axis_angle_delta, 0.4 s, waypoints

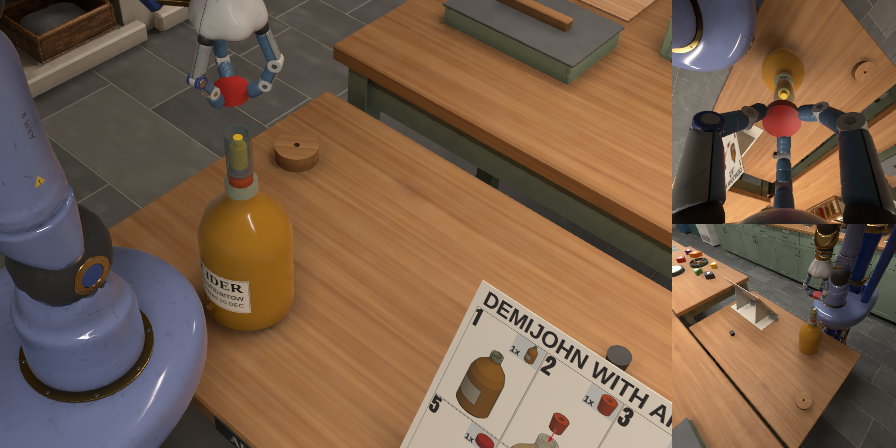R 350 35 407, 1 0 -100, 100 10 1, 36, tips 0 -30 145, 22 13 144, -20 11 144. Base. Camera -231 -662 1080, 52 47 -71, 68 -73 2

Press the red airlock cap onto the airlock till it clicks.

position: 0.2 0.1 -2.4; rotation: -0.85 -0.52 0.00 4.3; gripper: 2.1; thumb: 0.0 2.8 -1.3; index: -2.7 -2.2 -1.9; middle: 2.4 -1.7 -1.5
base: 0.0 0.0 0.0
